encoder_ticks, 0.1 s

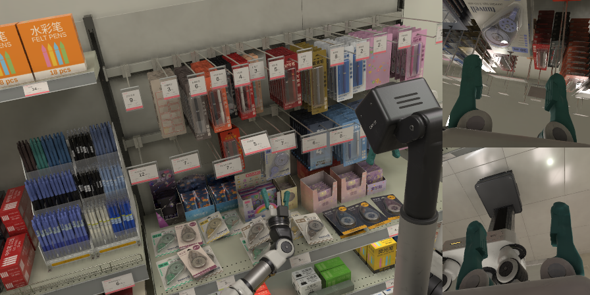R joints 79 36 99 77 143 -106 -170, 418 -292 355, 0 0 -100, 0 -100 0, 72. L joints 39 119 90 103 -67 -49 87, 594 -12 205, 80 -26 54, 5 93 37, 72. Torso joints 666. Camera -460 372 963, 88 -18 -45, -27 -95 -13
2945,2455,3170,2921,3676,844,116,72,2495,3401,3070,3219,1281,1490,3039,72,666

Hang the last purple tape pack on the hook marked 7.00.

done
